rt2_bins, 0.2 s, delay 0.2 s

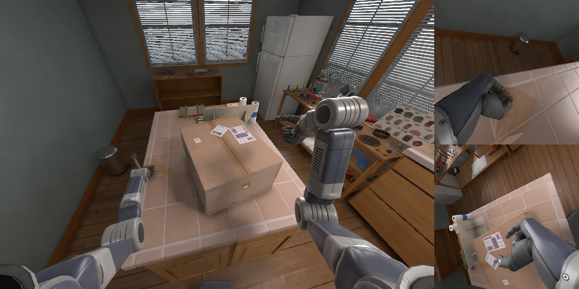R 579 -243 1367, 84 44 -31, 1 -58 -82, 28, tips 15 17 124, 15 77 126, 6 43 74, -10 40 66, -21 39 59. L 709 412 960, 82 -28 -50, 1 -87 50, 0, tips 16 -41 122, 21 -49 125, 5 -49 122, -12 -47 121, -28 -49 110. Base. Head 0 41. Camera 119 1 1672, 75 0 -66, 0 -100 0

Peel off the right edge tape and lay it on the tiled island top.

0 128 128 128 128 128 128 179 128 128 128 128 128 128 128 128 128 128 128 128 128 128 128 128 127 128 128 128 128 255 126 153 141 131 105 141 128 119 133 127 124 130 128 127 128 128 128 128 128 128
